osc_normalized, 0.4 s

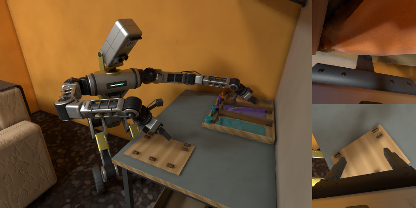R 509 64 850, -14 60 -79, 97 22 0, 100. L 382 848 765, 31 70 -64, -91 41 0, 0. Base. Camera 1123 -258 1321, -81 40 -44, 45 89 -1

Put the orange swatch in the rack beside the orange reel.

[0.000, 0.000, 0.000, 0.000, 0.000, 0.000, -0.81, -0.030, -0.027, -0.005, 0.000, 0.000, 0.000, 1.00, 0.000, 0.000, 0.000]
